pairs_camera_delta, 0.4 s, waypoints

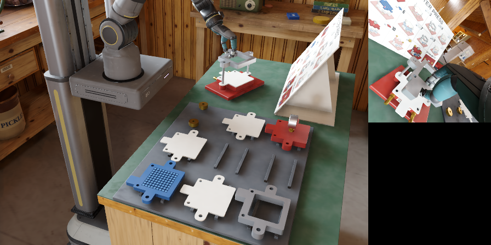R 170 -256 1360, 13 88 45, 63 28 -72, 11, tips 13 25 104, 17 48 106, 3 49 105. Base. Camera 657, -1 -84 -55

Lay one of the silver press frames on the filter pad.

position x=+1 y=+23 z=+15 rotation rx=-0.1 ry=+0.1 rz=-0.1 grip=-11 thumb thumb_x=+4 thumb_y=+32 thumb_z=-16 index index_x=-1 index_y=-26 index_z=-14 middle middle_x=+1 middle_y=-11 middle_z=-6
